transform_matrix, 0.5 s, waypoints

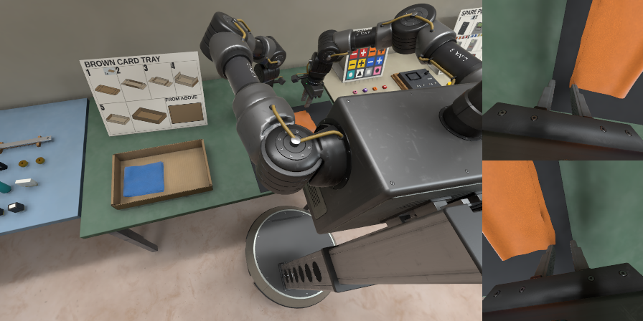R 570 -66 831, -1 0 -100, 100 10 -1, 30. L 550 154 831, -1 0 -100, -100 -8 1, 30. Base. Camera -106 390 1606, 47 -12 -88, -17 -98 4
right matrix: -0.098 0.995 -0.014 0.570 0.995 0.098 -0.002 -0.066 0.000 -0.014 -1.000 0.831; gripper: 0.030
left matrix: 0.077 -0.997 -0.011 0.550 -0.997 -0.077 0.001 0.154 -0.001 0.011 -1.000 0.831; gripper: 0.030
base: 0.000 0.000 0.000

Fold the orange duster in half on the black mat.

right matrix: -0.098 0.995 -0.004 0.568 0.995 0.098 -0.002 -0.067 -0.001 -0.004 -1.000 0.838
left matrix: 0.078 -0.997 0.001 0.549 -0.997 -0.078 0.001 0.152 -0.001 -0.001 -1.000 0.838
